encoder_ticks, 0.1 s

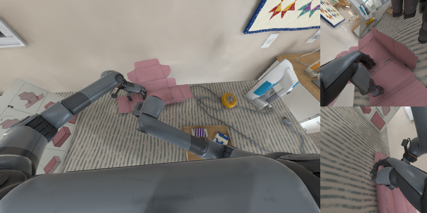R joints 12 15 -58 117 3 -82 1, 403 52 979, 15 -25 -96, 51 85 -14, 0, tips 35 77 95, 30 110 121, 6 40 65, -13 38 59. L joints 38 42 -50 86 84 -56 -49, 566 108 923, 0 0 -100, -16 99 -1, 69, tips 17 -4 123, 27 -89 125, 6 -88 124, -17 -91 121. Torso joints 813. Base. Head -5 59. Camera 112 -6 1553, 51 -4 -86, -8 -100 0
2186,2219,1390,3381,2084,1118,2061,0,35,77,95,30,110,121,6,40,65,-13,38,59,2484,2527,1475,3022,3002,1410,1492,69,17,-4,123,27,-89,125,6,-88,124,-17,-91,121,813,0,0,2048,1997,2721

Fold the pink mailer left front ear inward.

2206,2218,1411,3352,2121,1136,2037,0,35,77,95,30,110,121,6,40,65,-13,38,59,2488,2513,1463,2995,2993,1411,1487,68,17,-6,124,27,-88,125,6,-90,125,-17,-90,121,812,0,0,2048,1998,2720
